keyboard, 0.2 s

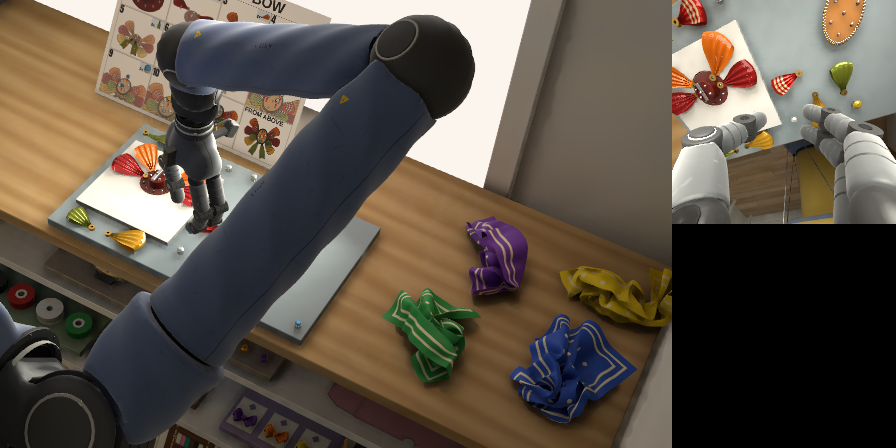R -137 1318 1252, -6 100 1, 60 5 -80, 45, tips 0 -35 176, 15 33 178, -15 33 178. Camera 1416, 6 73 68, 100 -8 0

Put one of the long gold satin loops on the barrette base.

> d6 f2 s15 i1 q8 l1
